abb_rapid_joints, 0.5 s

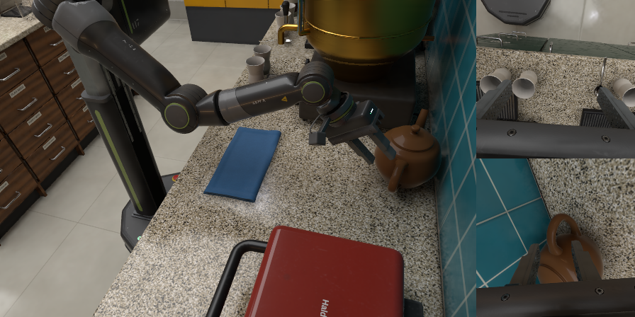R joints 50 14 61 10 -68 -69, 796 -265 132, 67 -2 -74, -71 25 -66, 40. L joints -13 146 142 122 -39 40, 310 322 261, 0 0 -100, 0 100 0, 110. Torso joints 787. Camera 739 -852 654, -30 67 -68, 94 32 -10
T_ROB_R: MoveAbsJ [49.6,14.0,61.2,9.9,-67.7,-69.2], vmax, fine, tool0;
T_ROB_R: g_MoveTo 40.0;
T_ROB_L: MoveAbsJ [-12.6,146.1,142.0,121.7,-39.1,40.2], vmax, fine, tool0;
T_ROB_L: g_MoveTo 110.0;
Set_torso [787.1];

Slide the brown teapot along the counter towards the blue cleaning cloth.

T_ROB_R: MoveAbsJ [51.2,14.1,57.5,11.2,-64.4,-74.2], vmax, fine, tool0;
